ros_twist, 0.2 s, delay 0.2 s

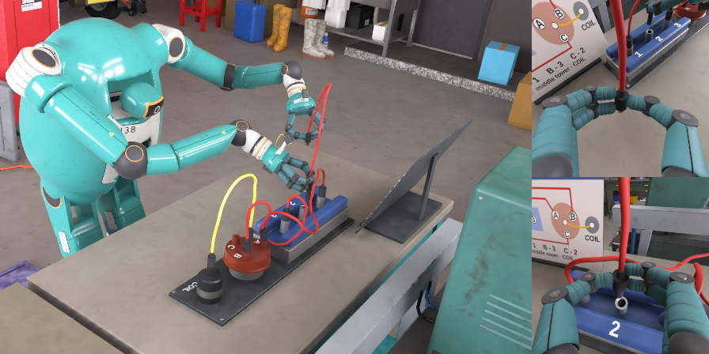R 627 151 166, 89 23 -39, 26 -96 3, 13, tips 0 -17 129, 12 11 132, -12 15 132. L 478 379 175, 63 -43 -64, -66 -73 -16, 11, tips 0 16 129, 12 -13 129, -12 -13 131. Base. Camera 1305 -1166 922, -47 76 -45, 82 57 10

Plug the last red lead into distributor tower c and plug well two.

right_twist: {linear: {x: -0.007, y: -0.001, z: -0.046}, angular: {x: -0.27, y: 0.00, z: 0.00}}
right_gripper: {position: 0.000}
right_thumb: {thumb_x: 0.000, thumb_y: 0.000, thumb_z: 0.000}
right_index: {index_x: 0.000, index_y: 0.000, index_z: 0.000}
right_middle: {middle_x: 0.000, middle_y: 0.000, middle_z: 0.000}
left_twist: {linear: {x: 0.000, y: 0.000, z: 0.000}, angular: {x: 0.00, y: 0.00, z: 0.00}}
left_gripper: {position: 0.000}
left_thumb: {thumb_x: 0.000, thumb_y: 0.000, thumb_z: 0.000}
left_index: {index_x: 0.000, index_y: 0.000, index_z: 0.000}
left_middle: {middle_x: 0.000, middle_y: 0.000, middle_z: 0.000}
cmd_vel: {linear: {x: 0.000, y: 0.000}, angular: {z: 0.00}}
